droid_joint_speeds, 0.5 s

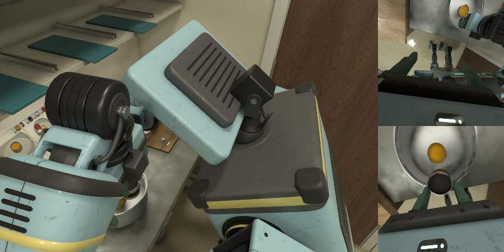R joints 129 4 -82 97 100 -97 99, 409 61 990, 0 0 -100, -8 -100 0, 55. L joints 144 50 -53 116 -43 115 -93, 308 218 1206, 0 -21 -98, -2 -98 21, 110. Torso joints 366. Base. Camera 129 464 1582, 22 -75 -63, -95 -31 4

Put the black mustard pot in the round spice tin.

[-0.05, 0.02, -0.04, 0.04, -0.05, 0.04, 0.02, 0.60, 0.00, 0.00, 0.00, 0.00, 0.00, 0.00, 0.00, 0.00, 0.000, 0.000, 0.000, 0.000]
